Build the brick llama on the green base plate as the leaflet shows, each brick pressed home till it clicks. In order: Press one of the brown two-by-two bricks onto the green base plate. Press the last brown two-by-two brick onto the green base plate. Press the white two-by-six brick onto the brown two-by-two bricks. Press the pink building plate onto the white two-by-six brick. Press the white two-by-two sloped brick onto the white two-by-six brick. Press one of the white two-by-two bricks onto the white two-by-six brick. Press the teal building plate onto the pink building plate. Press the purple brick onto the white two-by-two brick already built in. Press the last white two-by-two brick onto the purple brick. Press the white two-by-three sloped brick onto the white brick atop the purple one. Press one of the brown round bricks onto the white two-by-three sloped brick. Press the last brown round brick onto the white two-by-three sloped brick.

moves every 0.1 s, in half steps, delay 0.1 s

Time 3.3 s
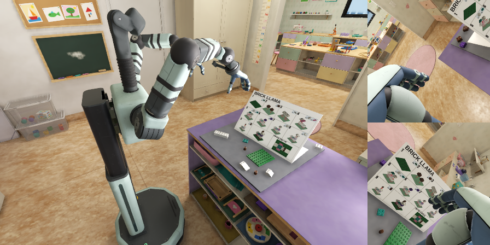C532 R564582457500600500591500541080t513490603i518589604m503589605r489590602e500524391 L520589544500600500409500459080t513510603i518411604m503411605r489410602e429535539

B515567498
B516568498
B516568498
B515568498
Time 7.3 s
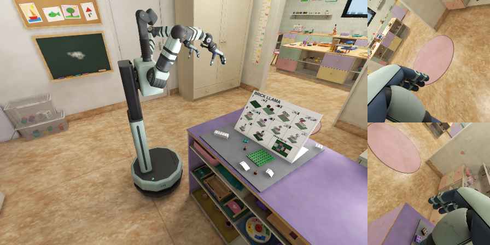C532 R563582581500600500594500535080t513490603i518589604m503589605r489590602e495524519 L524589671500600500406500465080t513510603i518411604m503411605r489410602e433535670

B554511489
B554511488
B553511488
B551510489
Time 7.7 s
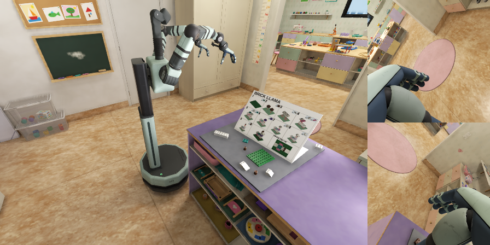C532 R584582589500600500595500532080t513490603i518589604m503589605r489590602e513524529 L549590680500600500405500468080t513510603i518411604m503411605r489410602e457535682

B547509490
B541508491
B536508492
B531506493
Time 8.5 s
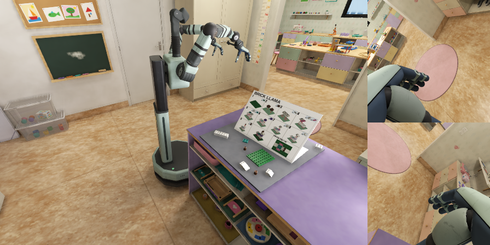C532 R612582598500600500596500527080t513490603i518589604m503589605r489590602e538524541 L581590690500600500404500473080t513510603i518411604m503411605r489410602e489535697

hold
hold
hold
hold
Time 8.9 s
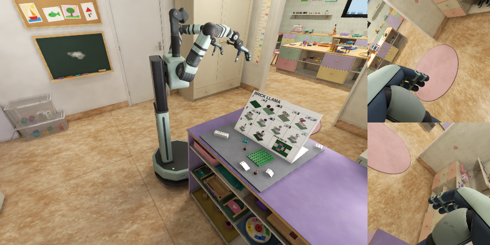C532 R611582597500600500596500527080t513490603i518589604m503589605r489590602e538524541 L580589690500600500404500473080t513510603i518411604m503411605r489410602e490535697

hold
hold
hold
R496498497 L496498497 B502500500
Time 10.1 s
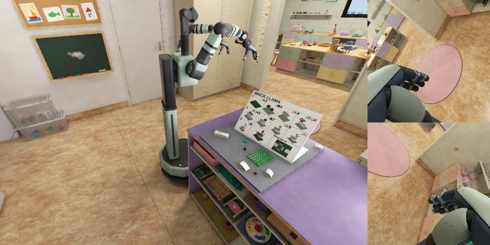C532 R632583610500600500596500527080t513490603i518589604m503589605r489590602e559524554 L601590703500600500404500473080t513510603i518411604m503411605r489410602e510535709

B543512501
B536510501
B527508500
B516505500
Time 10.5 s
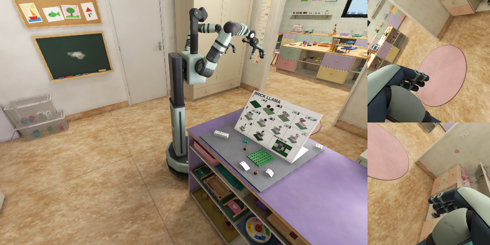C532 R649583620500600500596501527080t513490603i518589604m503589605r489590602e575524563 L617590713500600500404500472080t513510603i518411604m503411605r489410602e525535719

hold
hold
hold
hold
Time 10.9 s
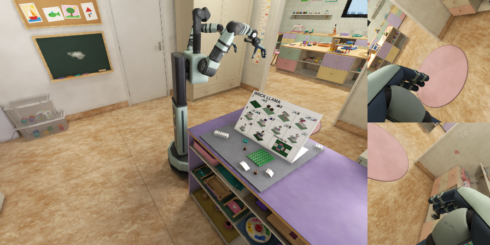C532 R651582623500600500596500527080t513490603i518589604m503589605r489590602e578524565 L620589715500600500404500472080t513510603i518411604m503411605r489410602e528535722

hold
hold
hold
hold
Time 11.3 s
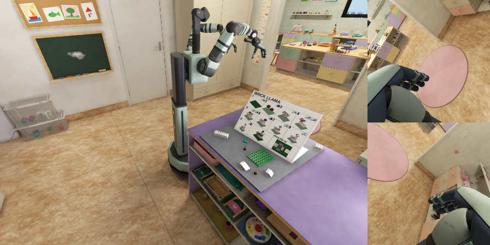C532 R652583622500600500596500527080t513490603i518589604m503589605r489590602e578524566 L620590715500600500404500472080t513510603i518411604m503411605r489410602e529535721

hold
hold
hold
Rr500497501
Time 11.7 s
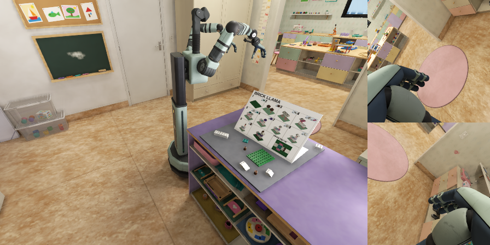C532 R651582622500600500596500527080t513490603i518589604m503589605r489590602e578524566 L619589715500600500404500472080t513510603i518411604m503411605r489410602e529535722

Ri501500500m501500500r500480499
Ri502500500r501451484
Rm502500500r502450462
Rr502469458
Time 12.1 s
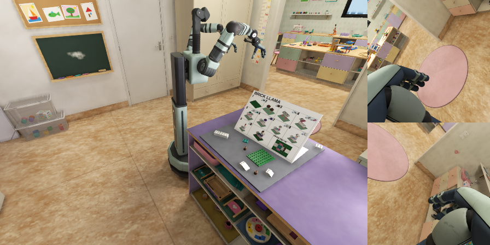C532 R652582622500600500596500527080t513490603i519589604m504589605r490552595e578524566 L620590715500600500404500472080t513510603i518411604m503411605r489410602e529535722

hold
hold
Rr500500495
R497502495500502500500t500502501i500495501m500498500
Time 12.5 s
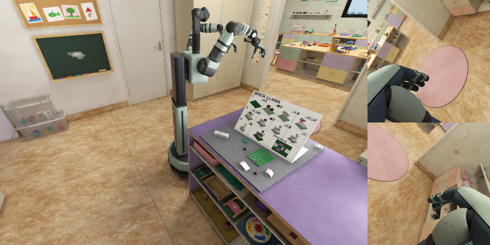C532 R652582622500600500596500527080t513489603i520589604m505589605r491534559e578524566 L620589715500600500404500472080t513510603i518411604m503411605r489410602e529535722

R497510488500506500500t500506501i500491501m500494500
R496520478500512500500t500509501i500489501m500491500
R495530467500520500500t500510501i500490500m500490500
R494540456500526500500t500510500i500490500m500489500
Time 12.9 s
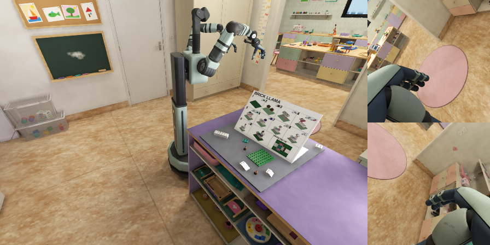C532 R651585620500600500597500523074t513495604i520580606m505584605r491534556e578524565 L620590715500600500404500472080t513510603i518411604m503411605r489410602e529535722

R492550444500534500500t500510500i500496500m500489500
R491560436500540500500t500504500i500496500m500495500
R490566429500546500500t500504500m500496500
R490570425500548500500t500505500i500497500r500500499
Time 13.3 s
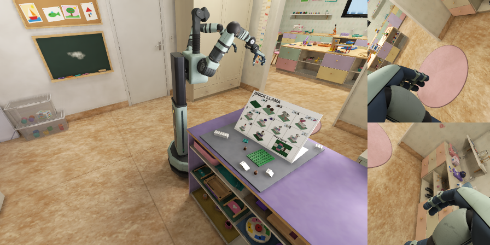C532 R650597607499600500600501494052t513506605i520571606m505572605r491534556e580526562 L620589715500600500404500472080t513510603i518411604m503411605r489410602e529535722

R487572424500550500500t500499500i501500500m500499500
R488572426499550498500t500501500
R493572426499550498500
R493572427500548500500
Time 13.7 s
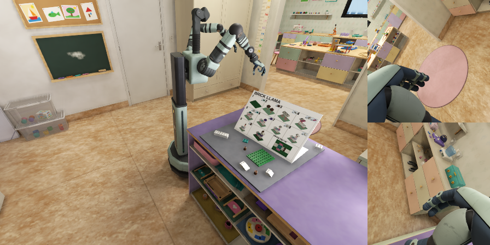C532 R648611593500600500593500462050t513508605i520570606m505570605r491534555e584528562 L620589715500600500404500472080t513510603i518411604m503411605r489410602e529535722

R488572426500550500500i499500500
R486570427500550500500
R487574424500548500500
R491578422500548500500e550552493
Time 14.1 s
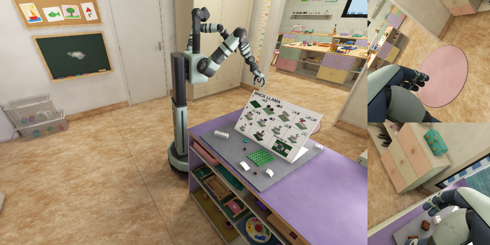C532 R646627578500600500573500431049t513509605i520570605m505570605r491534555e591534563 L620590715500600500404500472080t513510603i518411604m503411605r489410602e529535722

R492574424500550500500e548554490
R491572427500550500500e544556490
R490572429498548501500
R491574431498546501500
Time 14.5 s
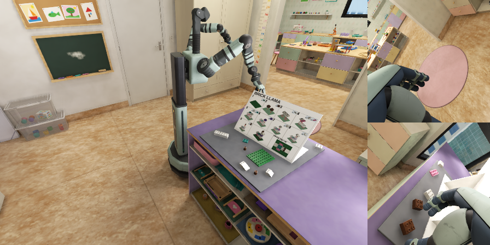C532 R644644561500600500542500409049t513509605i519570605m505570605r491534555e601545560 L620589715500600500404500472080t513510603i518411604m503411605r489410602e529535722

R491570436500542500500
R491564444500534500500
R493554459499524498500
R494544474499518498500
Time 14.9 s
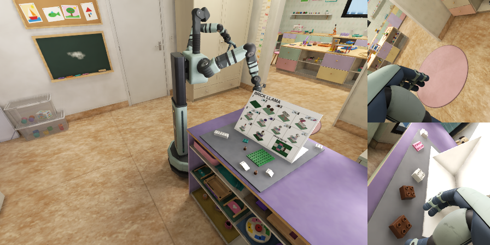C532 R643660547499600500511500401049t513509605i519570605m505570605r491534555e609559557 L620589715500600500404500472080t513510603i518411604m503411605r489410602e529535722

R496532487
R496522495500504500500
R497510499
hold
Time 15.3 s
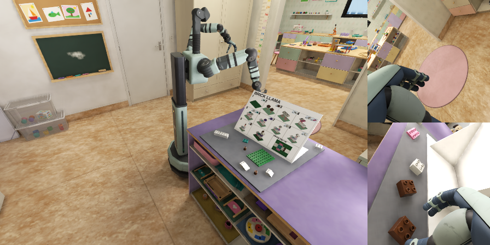C532 R642667544499600500504500400049t513509605i519570605m505570605r491534555e611563557 L620589715500600500404500472080t513510603i518411604m503411605r489410602e529535722

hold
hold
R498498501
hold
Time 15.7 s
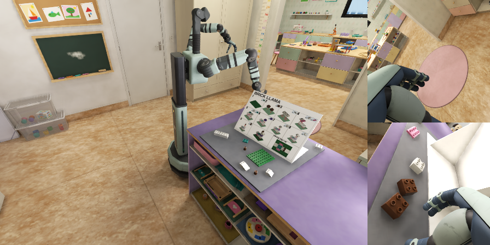C532 R642667544499600500504500400049t513509605i519570605m505570605r491534555e611564557 L620589715500600500404500472080t513510603i518411604m503411605r489410602e529535722

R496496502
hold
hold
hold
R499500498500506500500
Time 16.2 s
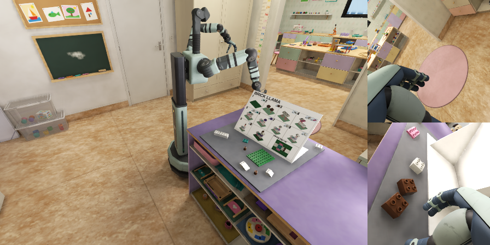C532 R642667544500600500504500400049t513509605i519570605m505570605r491534555e611563557 L620589715500600500404500472080t513510603i518411604m503411605r489410602e529535722

R501500497500512500500
R504498498500520500500
R505498496500526500500
R508500494500534500500
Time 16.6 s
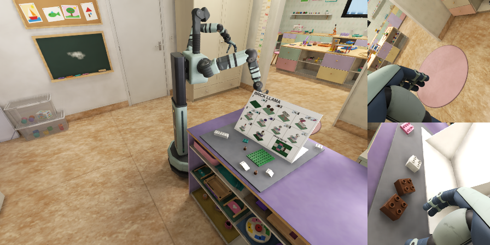C532 R643667544499600500493500400049t513509605i519570605m505570605r491534555e611565558 L620589715500600500404500472080t513510603i518411604m503411605r489410602e529535722

R510502493500540500500
R512502492500544500500
R510502493500548500500
R508500494500550500500e512536530
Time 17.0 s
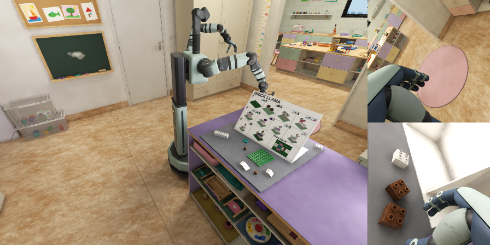C532 R646667542499600500463500407049t513509605i519570605m505570605r491534555e614570560 L620589715500600500404500472080t513510603i518411604m503411605r489410602e529535722

R506500495499550498500e510532535
R505500497499550498500e510538533
R504500498500552500500
R501500497500550500500e507546528
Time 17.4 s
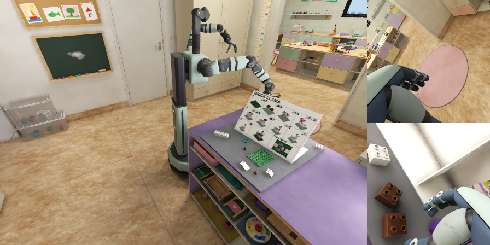C532 R647668542500600500430500428049t513509605i519570605m505570605r491534555e616577566 L620589715500600500404500472080t513510603i518411604m503411605r489410602e529535722

R501498497500550500500
R501494497500550500500
R504492498502550499500
R505490497502546499500
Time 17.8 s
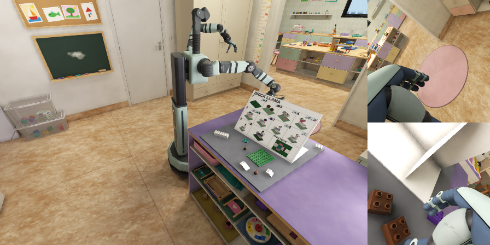C532 R649667541500600500409500459049t513509605i519570605m505570605r491534555e617587570 L620589715500600500404500472080t513510603i518411604m503411605r489410602e529535722

R505488497500542500500
R505490496500534500500
R505496496500528500500
R503504496500520500500
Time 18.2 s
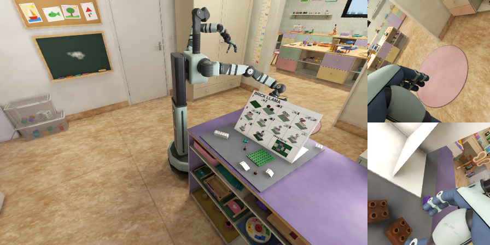C532 R651665540500600500401500487049t513509605i519570605m505570605r491534555e617594569 L620589715500600500404500472080t513510603i518411604m503411605r489410602e529535722

R499508498500512500500
R497506499
R497502499502502499500
hold
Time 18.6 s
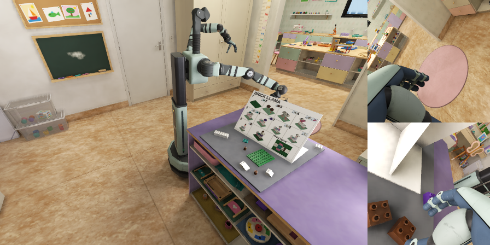C532 R651667540499600500400499495049t513509605i519570605m505570605r491534555e616598567 L620589715500600500404500472080t513510603i518411604m503411605r489410602e529535722

R496498500
hold
R498506501
R499516498
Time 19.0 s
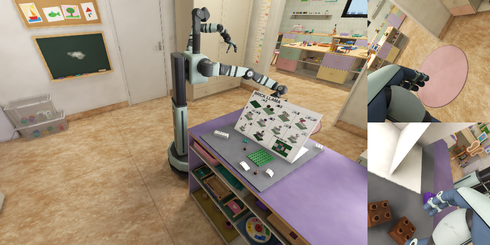C532 R651667540500600500400500496049t513509605i519570605m505570605r491534555e616598567 L620589715500600500404500472080t513510603i518411604m503411605r489410602e529535722

R500520496
R501520497
R497522499e496516493
R496522500499502498500e497512495
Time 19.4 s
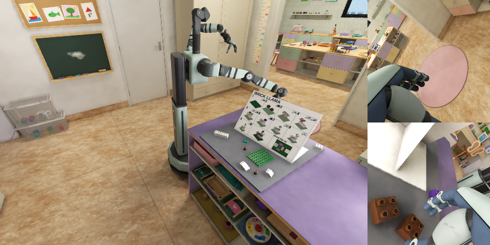C532 R652673539499600500400499495049t513509605i519570605m505570605r491534555e615603565 L620589715500600500404500472080t513510603i518411604m503411605r489410602e529535722

R498518501e497514495
R498514501e496520495
R497508499e496516497
R496504500
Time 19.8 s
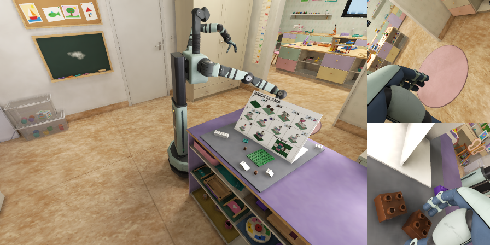C532 R652676539500600500400500496049t513509605i519570605m505570605r491534555e615606564 L620589715500600500404500472080t513510603i518411604m503411605r489410602e529535722

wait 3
R496498500
hold
R493498499
hold
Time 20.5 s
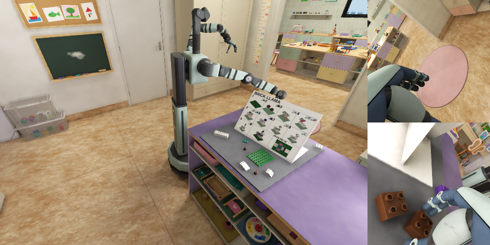C532 R652676539500600500400500496049t513509605i519570605m505570605r491534555e615606564 L620589715500600500404500472080t513510603i518411604m503411605r489410602e529535722

hold
hold
Rt500503500i500497500m500496500
Rt500505500i500495500m500495500
Rm500495500
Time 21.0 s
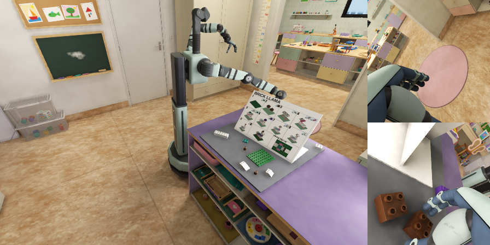C532 R652676539500600500400500496048t513509605i519570605m505569605r491534555e615606565 L620589715500600500404500472080t513510603i518411604m503411605r489410602e529535722

Rt500504500i500495500m500495500
Rt500504500i500495500m500495500
Rt500504500i500495500m500495500
Rt500504500i500495500m500495500
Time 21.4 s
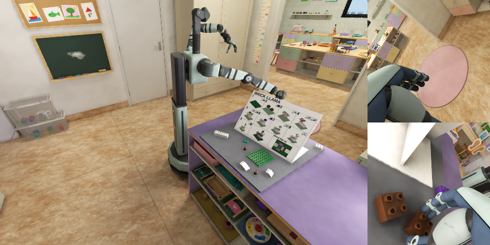C532 R652676539500600500400500496034t513515605i519562606m505562605r491534555e615606565 L620589715500600500404500472080t513510603i518411604m503411605r489410602e529535722

Rt500505500i500494500m500495500
Rt500505500i500494500m500495500
Rt500504499i500498499m500498499
Rt501515496i500494498m500494497r500500499
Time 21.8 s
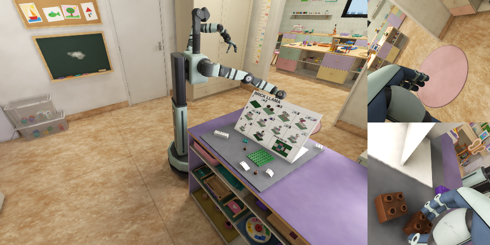C532 R652676539500600500400500496028t513517605i520558606m505558606r491534555e615606565 L620589715500600500404500472080t513510603i518411604m503411605r489410602e529535722

Rt502524493i499490497m499490496r500500497
R496492500t502526491i499488496m499488495
R496480500i498486496m499487495
R496466500t502525492r500500498
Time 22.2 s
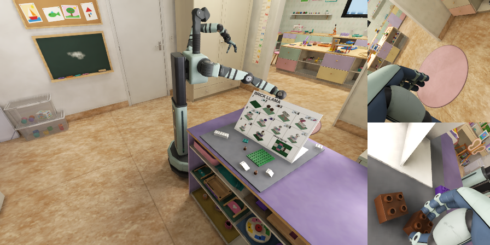C532 R652675539500600500400500496026t513519604i520558605m505558605r491534552e615604565 L620589715500600500404500472080t513510603i518411604m503411605r489410602e529535722

R495452498500498500500r500500498
R496436495500496500500r500500498
R496420493500494500500
R497408488500490500500r500501498
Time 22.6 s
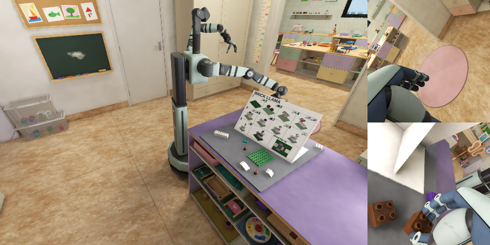C532 R652666539500600500400500495026t513519604i519557605m504557605r491534550e616596566 L620589715500600500404500472080t513510603i518411604m503411605r489410602e529535722

R495402485500486500500
R495398480501482502500
R495396476499480503500r500501498
R492396470498476501500
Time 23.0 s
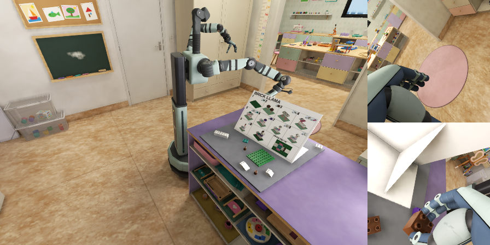C532 R652646535500600501401500485026t513519604i519557605m504557605r491535549e616578569 L620589715500600500404500472080t513510603i518411604m503411605r489410602e529535722

R489400463500470500500
R485404456500466500500
R482410451500464500500
R478418442500460500500
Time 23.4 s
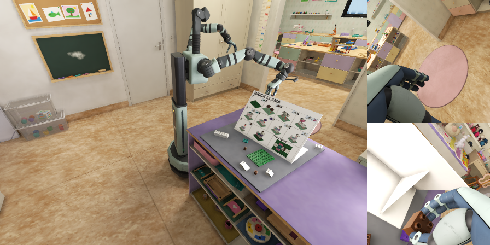C532 R650622526500600500408500461026t513519604i519557605m504557605r491536547e610559572 L620589715500600500404500472080t513510603i518411604m503411605r489410602e529535722

R475422435500456500500
R471432427500452500500
R468440420497448499500
R464456417497448499500
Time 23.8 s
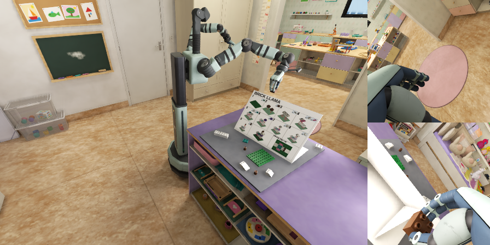C532 R645607514500600501424500436026t513519604i519557605m504557605r491536547e605549572 L620589715500600500404500472080t513510603i518411604m503411605r489410602e529535721

R461470412500448500500
R460490408500448500500
R456508406500448500500
R458526409499450498500
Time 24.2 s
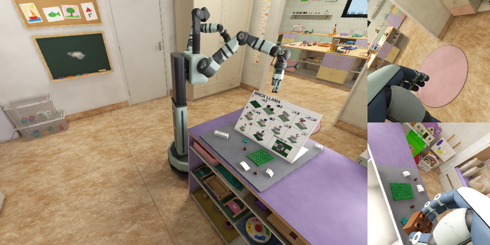C532 R637601495499600501454500411026t513519604i519557605m504557605r491536547e595537565 L620589715500600500404500472080t513510603i518411604m503411605r489410602e529535722

R458542414499452498500
R459554417499456498500
R462562423499460498500
R468570426500464500500
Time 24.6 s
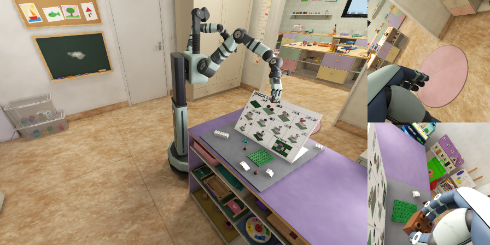C532 R629610476500600501489501401026t513519604i519557605m504557605r491536547e588533552 L620589715500600500404500472080t513510603i518411604m503411605r489410602e529535721

R472576429498468501500
R475580432499470498500
R477580435499472498500
R479580439499474498500
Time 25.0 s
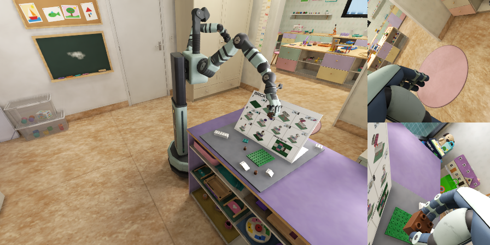C532 R623626461499600500514501401026t513519604i519557605m504557605r491536547e586540537 L620589715500600500404500472080t513510603i518411604m503411605r489410602e529535721

R481578443499474498500
R484580450499476498500
R485584452500480500500
R488584457500482500500t501525492r500501500
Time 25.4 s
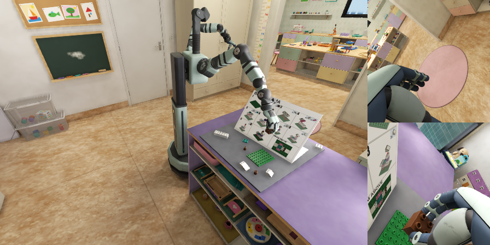C532 R619646446499600500534501406026t513519604i519557605m504557605r491536547e584557518 L620589714500600500404500472080t513510603i518411604m503411605r489410602e529535721

R489582463499486498500
R490572471499490498500
R491560482499494498500
R493546490497496499500
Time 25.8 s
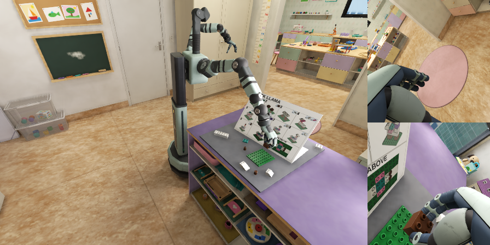C532 R617662439499600501543501410026t512519604i519557605m504557605r491536547e582569511 L620589714500600500404500472080t513510603i518411604m503411605r489410602e529535722

R496532497
R498518501
R498504501
hold
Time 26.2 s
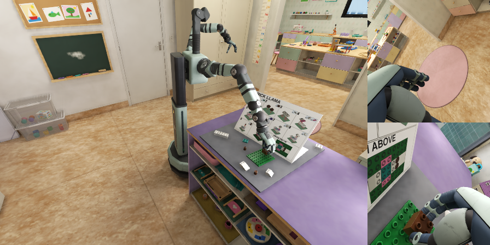C532 R617670438500600500544500410026t512519604i519557605m504557605r491536547e581576509 L620589715500600500404500472080t513510603i518411604m503411605r489410602e529535722

hold
hold
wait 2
R500498504
hold
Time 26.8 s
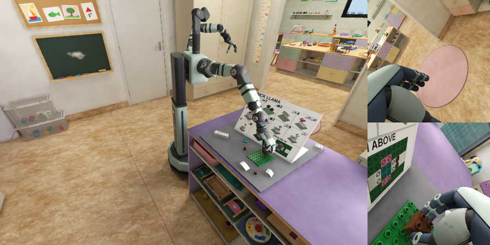C532 R617670438500600500544500410026t512519604i519557605m504557605r491536547e581577509 L620589715500600500404500472080t513510603i518411604m503411605r489410602e529535721

hold
hold
R494504501502500499500
R492510502503500496500
R494512501
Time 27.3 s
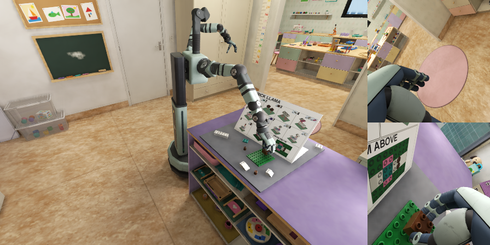C532 R617671438500600501544500410026t512519604i519557605m504557605r491536547e580577508 L620589715500600500404500472080t513510603i518411604m503411605r489410602e529535721

R498508501
R498506501
hold
hold
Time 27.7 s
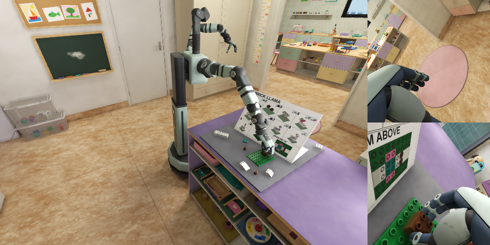C532 R617673438501600501544500410026t512519604i519557605m504557605r491536547e580579507 L620589715500600500404500472080t513510603i518411604m503411605r489410602e529535721

R496498502
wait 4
R498500501
R499504503
R499506503
